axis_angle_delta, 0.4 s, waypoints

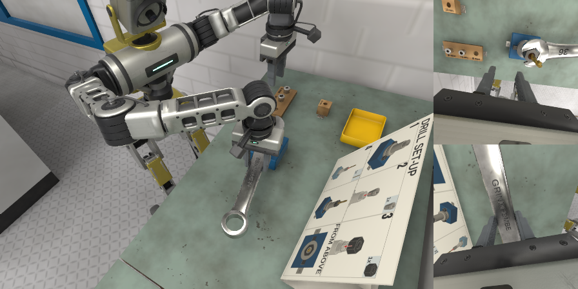R 516 -12 149, 0 0 -100, -90 -44 0, 37. L 398 193 254, 0 0 -100, 21 -98 0, 40. Base. Camera 807 -340 713, -55 39 -74, 66 74 -9

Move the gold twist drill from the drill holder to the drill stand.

right position: 3.0 -3.9 0.3; rotation: 0.21 0.11 -0.97 0.5; gripper: 2.7
left position: 0.3 -0.4 0.0; rotation: -0.04 -0.01 1.00 0.3; gripper: 4.4
base: 0.0 0.0 0.0
